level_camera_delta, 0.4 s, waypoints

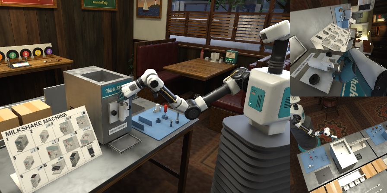R -120 476 1148, -52 71 48, -67 1 -74, 24, tips 16 19 124, 16 72 126, 7 45 65, -10 42 58, -22 40 52. Base. Camera 759, 1 36 93, 100 -3 0

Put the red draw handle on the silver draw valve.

R508488492500500500501t499500500i499502500m500499509r500500506l500499505 B500500500
